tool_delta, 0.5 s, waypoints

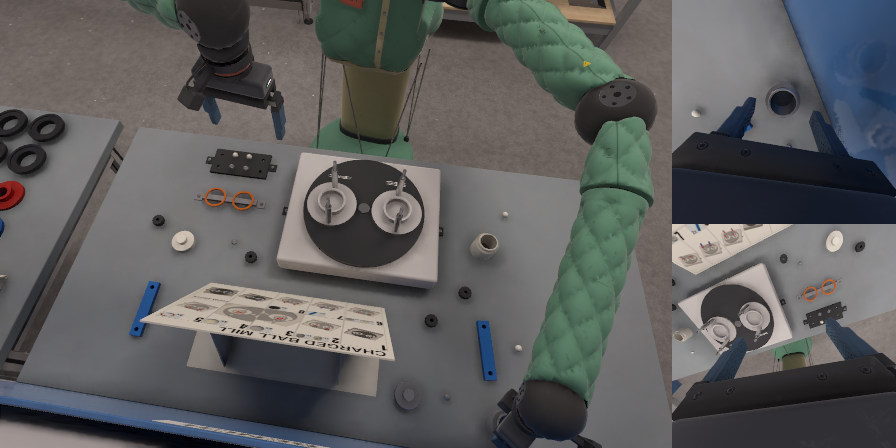R -151 517 454, 0 100 0, -96 0 28, 110. L 337 818 -13, 12 98 -13, -75 0 -66, 76. Base. Camera 903, 0 89 45, 100 0 0

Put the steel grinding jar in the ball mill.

R500500500 L498498546500500501500 B500500500
